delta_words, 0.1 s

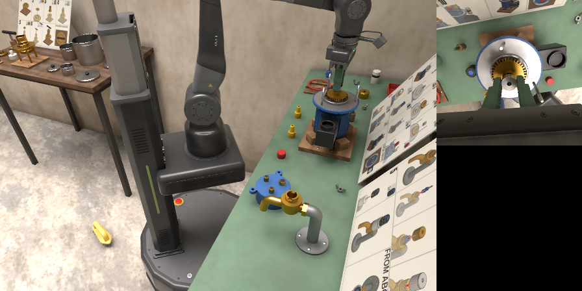R 327 487 893, 0 100 0, -49 0 -87, 24. Base. Camera 1459, -4 61 79, 100 6 0

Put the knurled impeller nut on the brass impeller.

R right 1 down 3 cw 9 close 11 B500500500
